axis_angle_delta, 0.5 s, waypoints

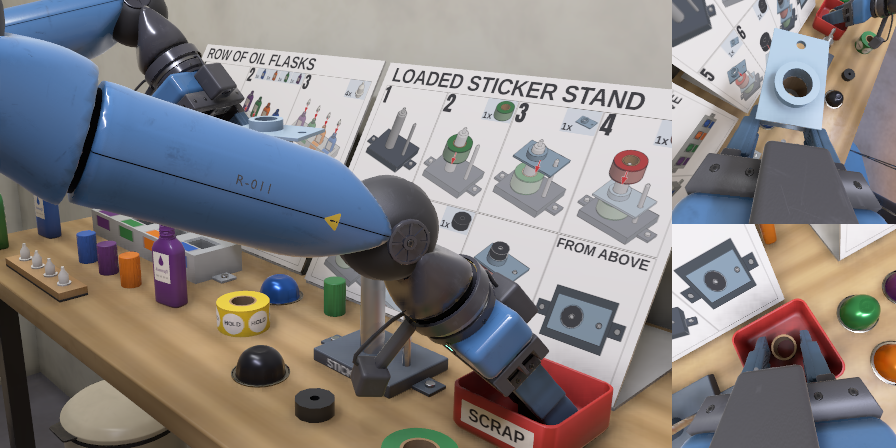R 690 -189 26, 66 3 -75, 4 -100 0, 42. L 527 161 162, 45 -49 -74, -74 -67 0, 57. Camera 332 -673 357, 33 90 -29, 94 -34 0

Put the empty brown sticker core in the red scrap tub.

right position: -0.2 -0.1 2.8
left position: 0.0 0.0 0.0; rotation: -0.71 -0.70 -0.05 0.1; gripper: 4.9
